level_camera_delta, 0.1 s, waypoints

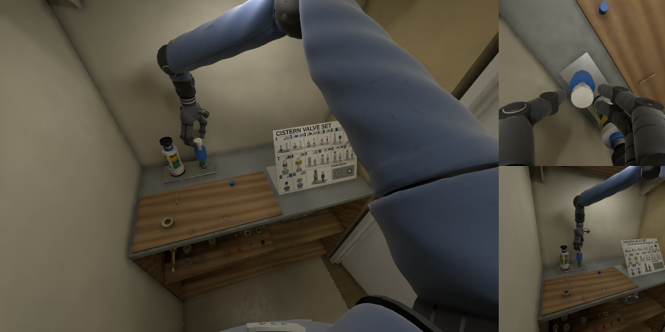R -244 528 718, 0 100 0, -40 0 -92, 48, tips 0 -36 177, 15 35 178, -15 34 178. Camera 1542, 0 70 71, 100 0 0

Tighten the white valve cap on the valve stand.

R499502499500500500500t500500500i500501500m500500500
